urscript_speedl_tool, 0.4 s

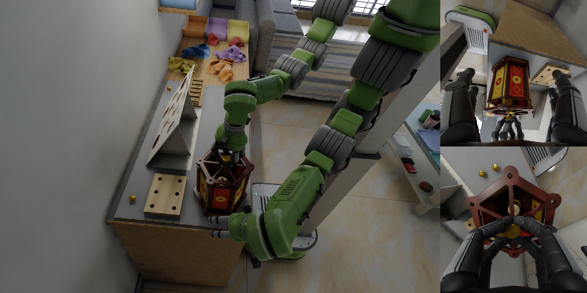R 71 599 492, -3 100 3, 82 4 -57, 0, tips 19 -5 143, 18 5 144, -18 3 144, -18 -7 145. L 101 639 297, -10 87 49, -98 0 -20, 126, tips 18 74 147, 18 -74 147, -18 -74 147, -18 74 147. Base. Camera 1645, 6 74 67, 100 -8 0

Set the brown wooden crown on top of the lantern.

speedl(in_tool([-0.002, 0.000, 0.011, 0.00, 0.00, 0.00]), a=5) # right
rq_move(255) # right
set_thumb([0.000, 0.000, 0.000]) # right
set_index([0.000, 0.000, 0.000]) # right
set_middle([0.000, 0.000, 0.000]) # right
set_ring([0.000, 0.000, 0.000]) # right
speedl(in_tool([0.000, 0.000, 0.000, 0.00, 0.00, 0.00]), a=5) # left
rq_move(0) # left
set_thumb([0.000, 0.000, 0.000]) # left
set_index([0.000, 0.000, 0.000]) # left
set_middle([0.000, 0.000, 0.000]) # left
set_ring([0.000, 0.000, 0.000]) # left
set_base([0.000, 0.000, 0.000])
